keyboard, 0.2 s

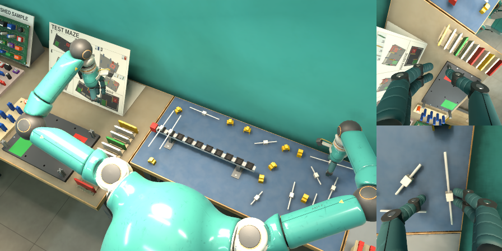R 475 1241 662, 1 100 0, 45 -1 89, 53, tips 0 -35 146, 12 34 147, -12 35 147. L -394 1043 880, 0 100 0, -2 0 -100, 24, tips 0 21 145, 12 -20 147, -12 -20 147. Base. Camera 1262, -4 82 57, 100 5 0

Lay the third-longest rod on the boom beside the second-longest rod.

R> x9 thumb 0 4 0 index 0 -3 0 middle 0 -3 0 L> x1
